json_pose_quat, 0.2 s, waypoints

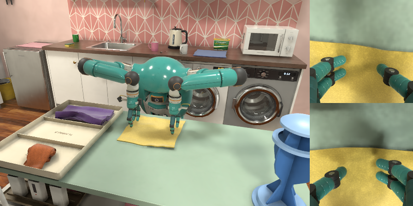R 469 -34 838, -2 -1 -100, -100 -3 2, 46, tips 0 -32 145, 12 31 146, -12 31 146. L 461 179 832, -3 0 -100, 100 3 -3, 49, tips 0 33 145, 12 -33 147, -12 -33 147. Base. Camera 1433 367 1408, -88 -26 -41, -29 96 1
{"right": {"position": [0.469, -0.034, 0.838], "rotation": [0.010, 0.718, -0.696, -0.005], "gripper": 0.046, "thumb": [0.000, -0.032, 0.145], "index": [0.012, 0.031, 0.146], "middle": [-0.012, 0.031, 0.146]}, "left": {"position": [0.461, 0.179, 0.832], "rotation": [0.009, -0.697, -0.717, 0.009], "gripper": 0.049, "thumb": [0.000, 0.033, 0.145], "index": [0.012, -0.033, 0.147], "middle": [-0.012, -0.033, 0.147]}, "base": [0.000, 0.000, 0.000]}

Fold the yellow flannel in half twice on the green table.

{"right": {"position": [0.468, -0.034, 0.822], "gripper": 0.049, "thumb": [0.000, -0.034, 0.146], "index": [0.012, 0.032, 0.146], "middle": [-0.012, 0.032, 0.146]}, "left": {"position": [0.461, 0.179, 0.821], "rotation": [0.009, -0.698, -0.716, 0.009], "index": [0.012, -0.032, 0.147], "middle": [-0.012, -0.032, 0.147]}}
